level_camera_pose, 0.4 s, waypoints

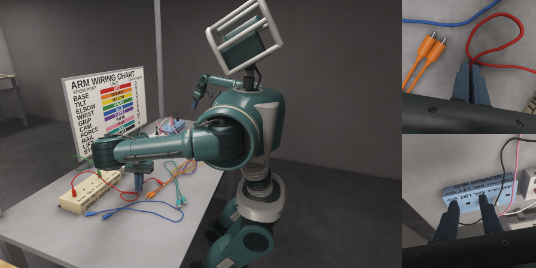R -37 405 1427, -33 94 11, -33 0 -94, 30. L -248 577 766, -3 97 -25, -99 0 12, 3. Base. Camera 598, 1 39 92, 100 -3 0
R491601607467594511467500406030 L438644441497597475401500512003 B500500500

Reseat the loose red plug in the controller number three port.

L434645442506597476404499473000
